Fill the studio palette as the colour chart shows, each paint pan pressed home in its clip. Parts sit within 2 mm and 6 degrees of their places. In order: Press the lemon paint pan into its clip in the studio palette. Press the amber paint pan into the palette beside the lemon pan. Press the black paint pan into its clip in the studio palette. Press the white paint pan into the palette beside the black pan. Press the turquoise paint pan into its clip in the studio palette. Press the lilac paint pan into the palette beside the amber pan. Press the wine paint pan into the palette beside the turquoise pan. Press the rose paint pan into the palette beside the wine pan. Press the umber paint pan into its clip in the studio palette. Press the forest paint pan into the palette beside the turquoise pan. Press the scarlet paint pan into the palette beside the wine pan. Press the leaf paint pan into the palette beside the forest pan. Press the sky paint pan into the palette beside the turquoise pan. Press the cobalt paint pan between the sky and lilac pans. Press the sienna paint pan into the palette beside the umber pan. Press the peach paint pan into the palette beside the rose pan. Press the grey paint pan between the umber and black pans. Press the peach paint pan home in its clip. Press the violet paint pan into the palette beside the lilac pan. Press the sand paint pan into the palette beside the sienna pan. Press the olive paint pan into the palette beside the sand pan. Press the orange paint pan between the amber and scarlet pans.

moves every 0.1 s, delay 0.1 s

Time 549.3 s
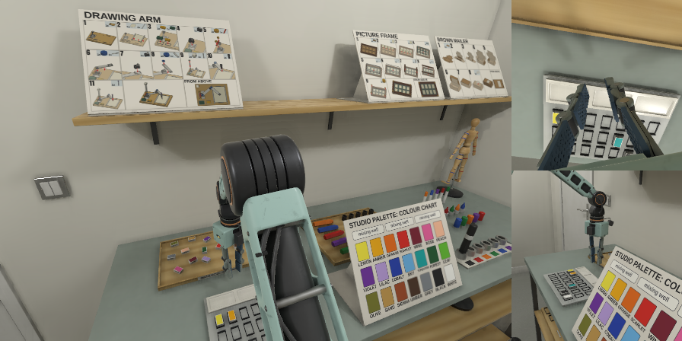C523 R482646393499600499570502571029e502530318

R463503532501487501500
R465504533501487501500
R467507533500487500500
R469510532500487500500
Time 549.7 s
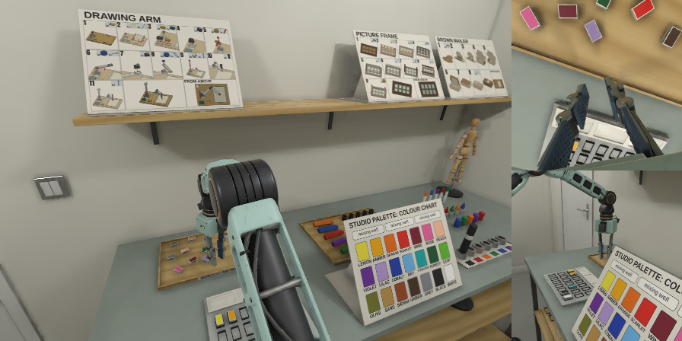C523 R466647407499600499555501584029e495543329

R473516527501490501500
R479521521502493501500
R488519512
R495515505
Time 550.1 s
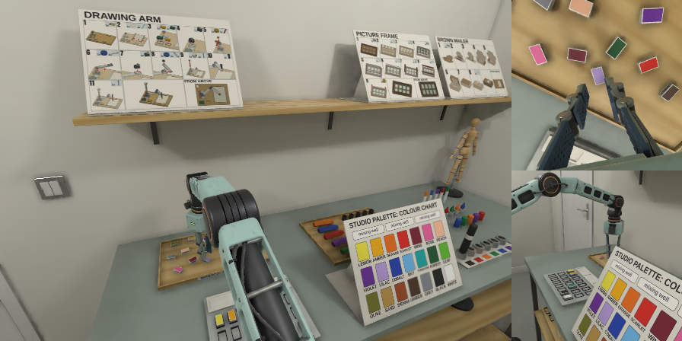C523 R454654418499600499541502591029e489562339

R499510501
R500508500
R500507500
R500506500
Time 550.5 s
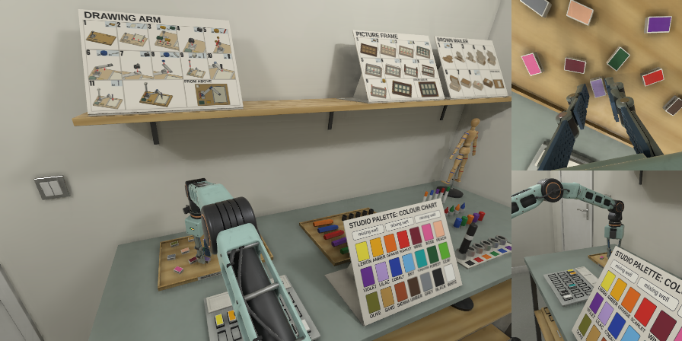C523 R453659420499600499540501591029e488565340

hold
hold
hold
R501500500500500500495
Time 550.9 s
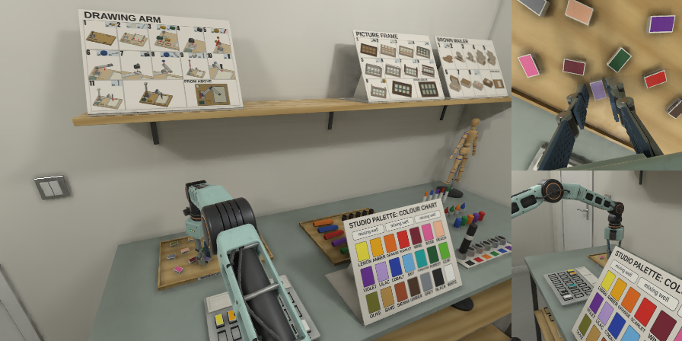C523 R453661420499600500540501591029e488566340

hold
hold
hold
R500500500500500500488
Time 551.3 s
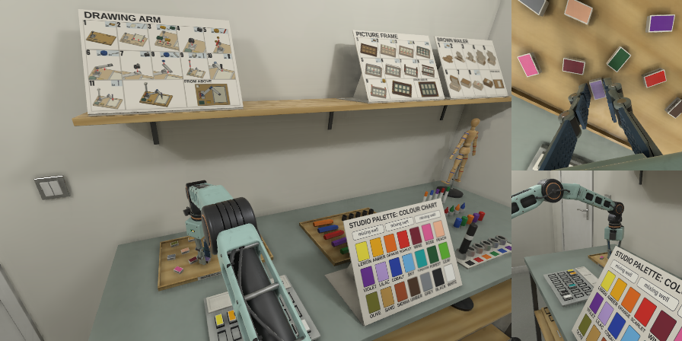C523 R453661420499600499540501591024e488566340

hold
hold
hold
hold
R500500500500500500490
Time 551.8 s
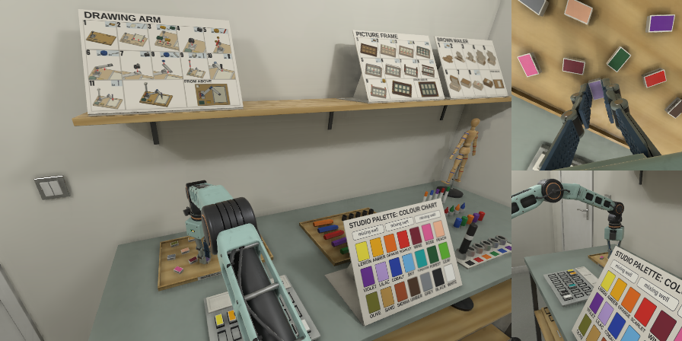C523 R453661420499600499540501591018e488566340

hold
hold
R500494500
R501488498
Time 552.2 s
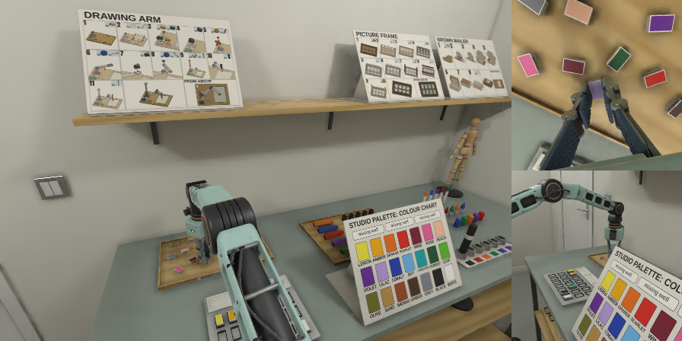C523 R453661420499600499540501591018e488566340

R506480489500504500500
R511476478500509500500
R516477469500512500500
R519484462499514500500
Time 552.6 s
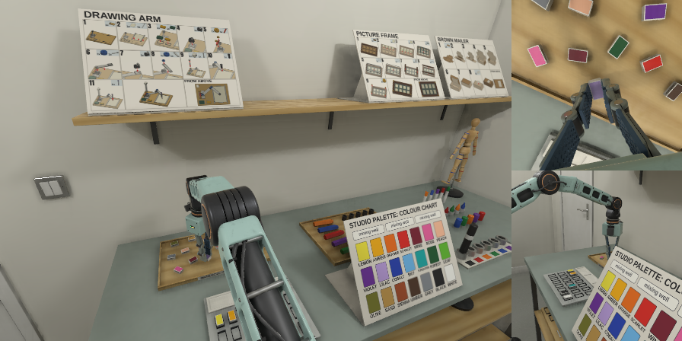C523 R455653415498600500546501589018e490555335

R520489459499515500500
R521491457499515499500
R522493458499514499500
R522496459499514499500
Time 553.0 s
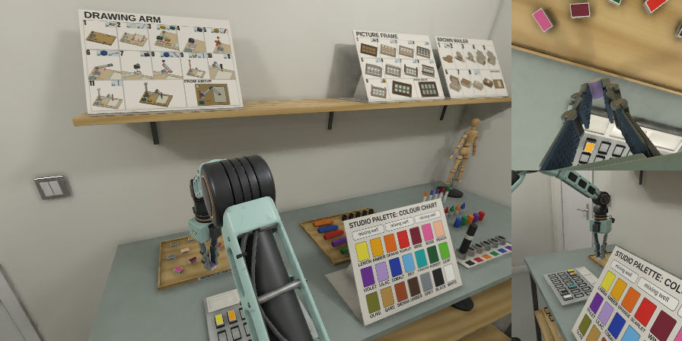C523 R465648397498600501565500576018e495536322

R522497458499515500500
R521498457499515500500
R521499456499515499500
R522501458499515499500
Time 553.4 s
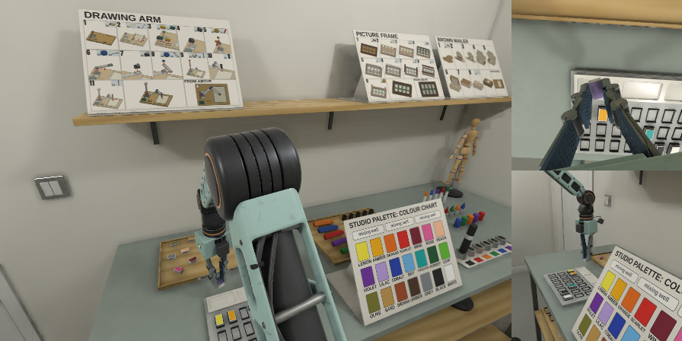C523 R474646379498600502580501560018e500524308

R522504458499514500500
R522507458499514500500
R519515464499512499500
R514521473499509499500
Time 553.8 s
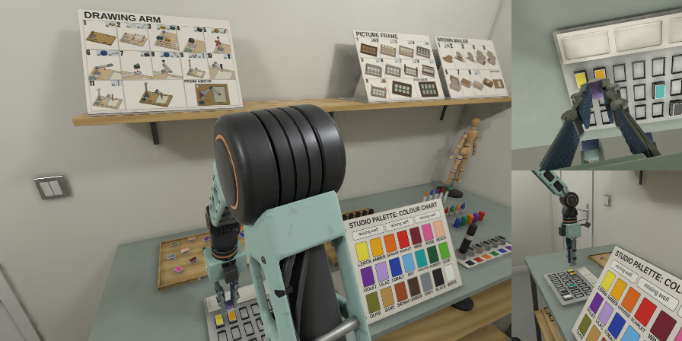C523 R485648360498600502591501541018e506517296

R508520486
R504515495
R501510499
R500506500
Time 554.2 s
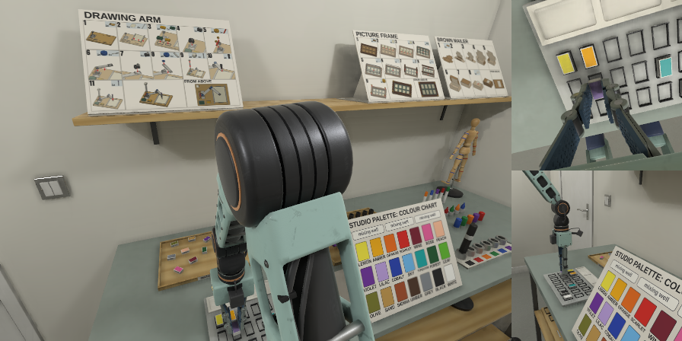C523 R489656352499600501594500533018e505517296

R500503500
hold
R499501500
hold
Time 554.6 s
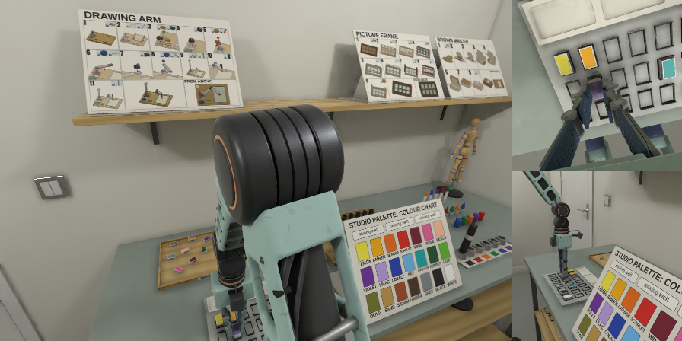C523 R489658352499600501594500534018e505518297

hold
hold
R501500501
R501501501
R500502501
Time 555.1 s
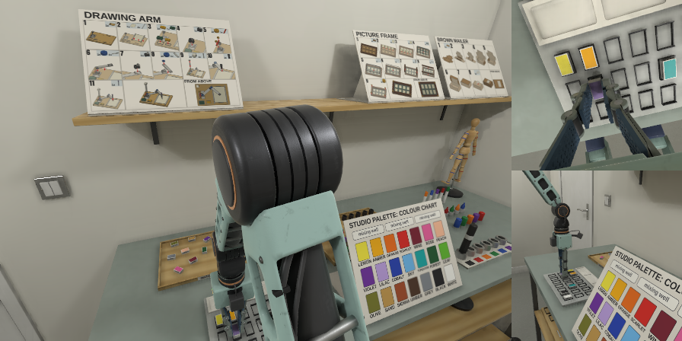C523 R489658352499600501594500534018e505518297

R500502500
R500502500
R500502500
R500502500
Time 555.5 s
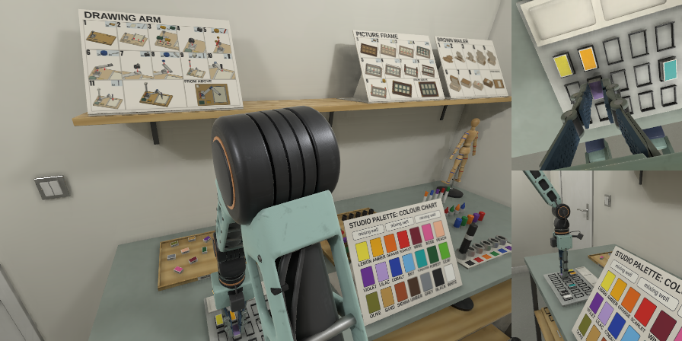C523 R489659352499600501594500534018e504518298

R500503501
R500503501
R500503501
R500503501
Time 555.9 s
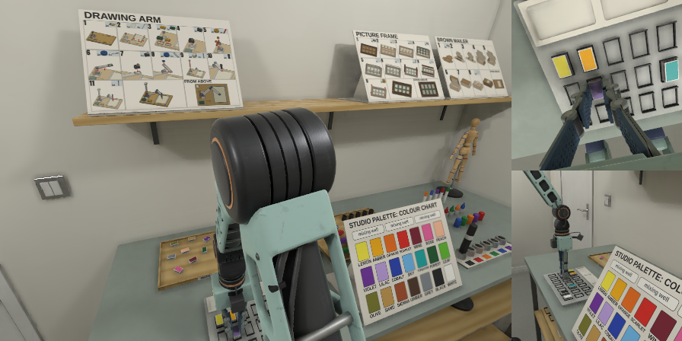C523 R489660352499600501594500533018e504519299

R500504501e495502501
R500505501
R500507501
hold
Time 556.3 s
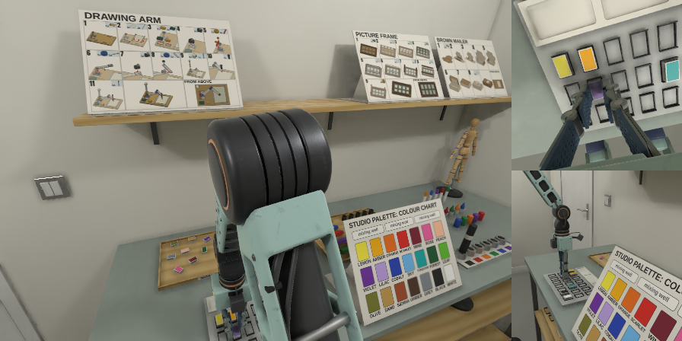C523 R489660353499600501594501534018e503519299

hold
R500504501
R500502501
R500501501
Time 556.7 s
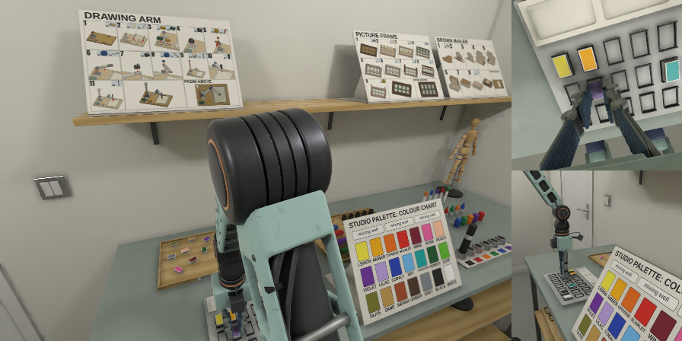C523 R489660352499600501594501534018e503519299

R500500501
R500499501
hold
R500498501
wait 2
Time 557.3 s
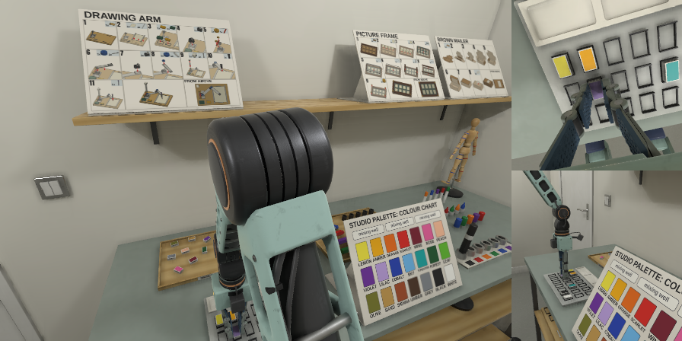C523 R489660352499600501594501534018e503519298

hold
R500498501
R499495501
R499492500
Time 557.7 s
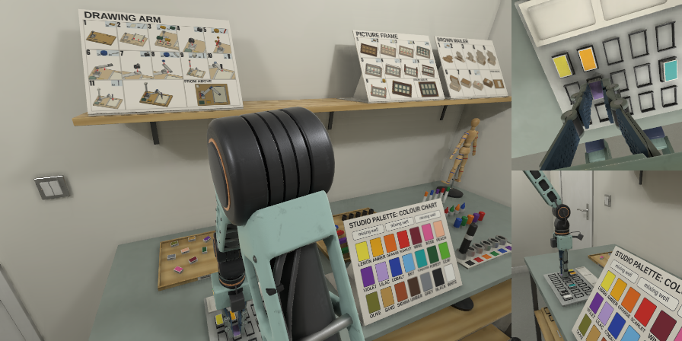C523 R489659352499600501594500533018e503518298

R500491499
R500491499
R500492500
R500498500
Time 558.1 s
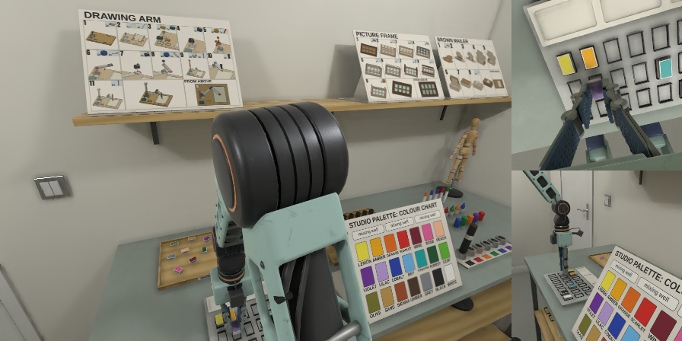C523 R489655352499600501594500534018e505517295

R500504500
R500507500
R501507499
R501506499
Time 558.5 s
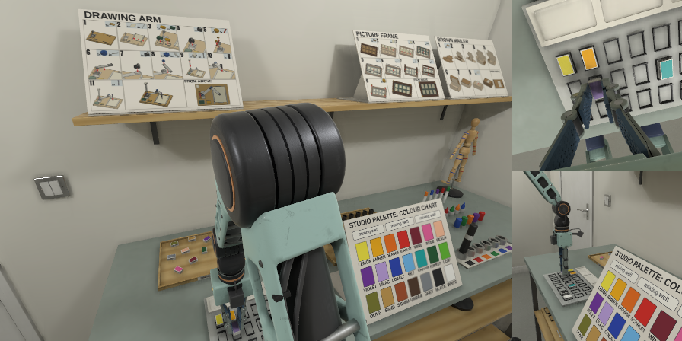C523 R489656352499600501594500533018e505517296

R500505500
R500504500
hold
R500502500
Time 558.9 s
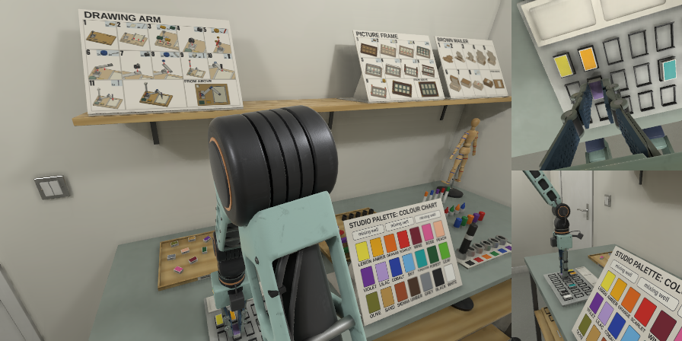C523 R489658352499600501594500534018e504518297

R500503500
R500503500
R500502500
R500502500
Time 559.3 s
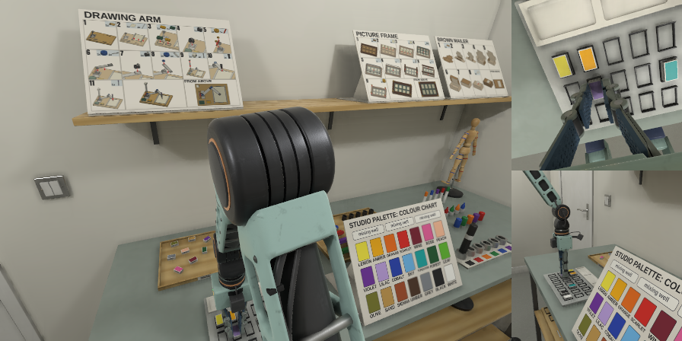C523 R489659352499600501594500534018e503518298

R500503500
R500503500
R500504501
R500505501
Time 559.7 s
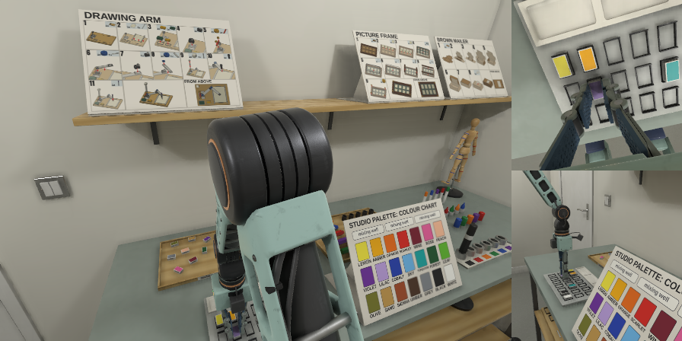C523 R489660352499600501594501534018e503519299

R499506501
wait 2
R499504501
R499502501
R499501501
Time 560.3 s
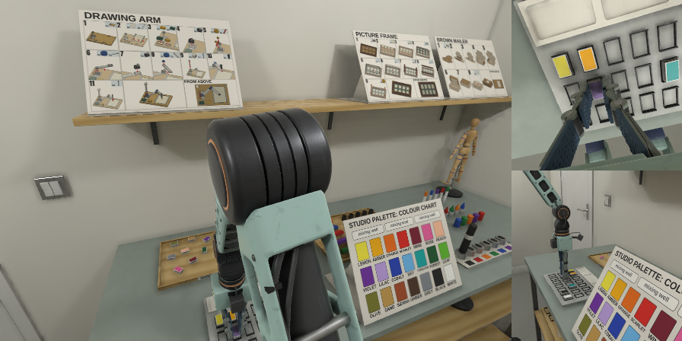C523 R489660352499600501594500534018e503519299

R499500501
R499499501
hold
R499498501
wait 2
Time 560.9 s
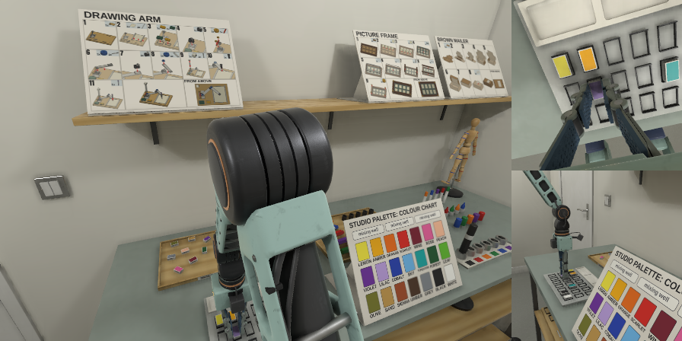C523 R489660352499600501594500534018e503519298

hold
R500497500
R500494500
R500492500
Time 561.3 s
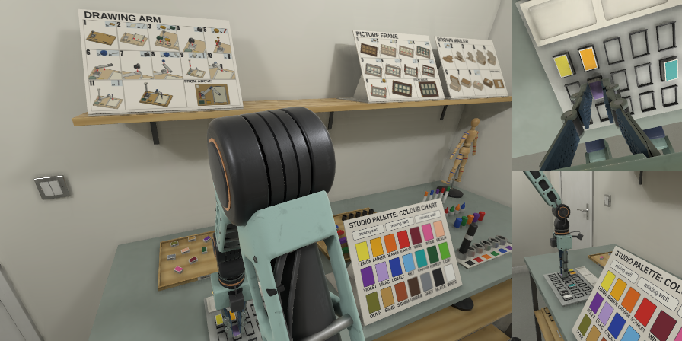C523 R489658352499600501594500533018e503518298

R500491500
R500491500
R501493500
R500498499
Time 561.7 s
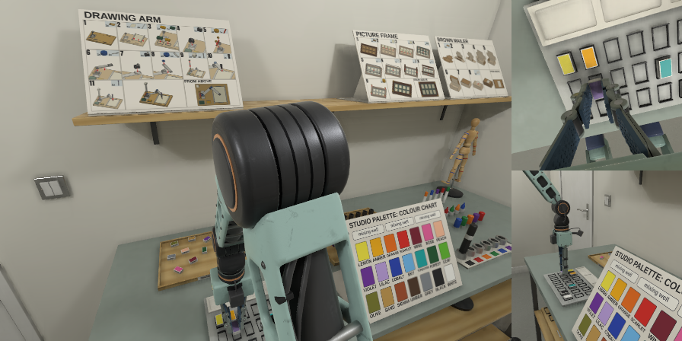C523 R489655352499600501594500534018e505517295

R500504499
R500508499
R500508500
R500506500
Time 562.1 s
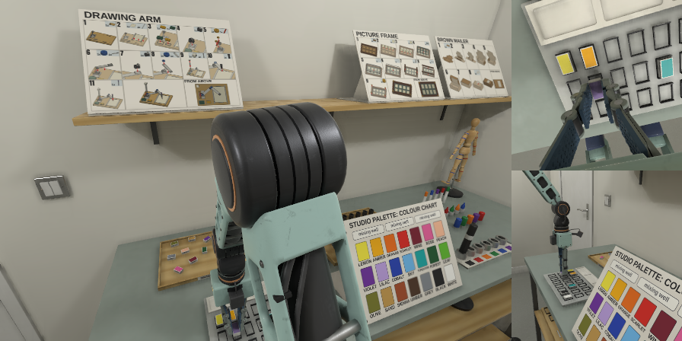C523 R489656352499600501594500533018e505517296

R500504500
R501503500
R501503501
R500503500
